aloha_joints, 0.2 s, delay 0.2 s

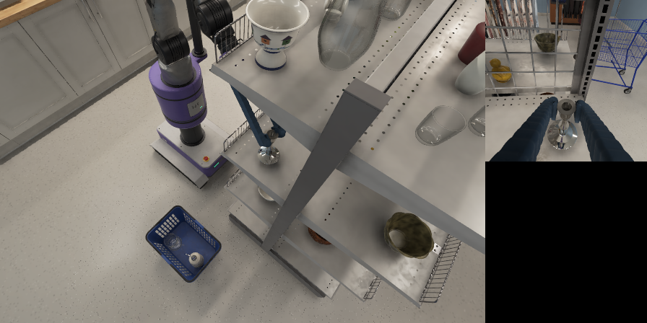R joints 12 0 125 7 6 -7, 749 -148 1134, 73 -14 -66, -20 -98 -1, 39. Torso joints 33. Camera 974 -592 1849, -29 37 -88, 76 65 2
[0.209, 0.006, 2.182, 0.116, 0.108, -0.116, 0.20, 0.033]

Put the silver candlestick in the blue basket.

[0.220, -0.182, 2.202, -0.043, 0.250, 0.066, 0.00, 0.033]
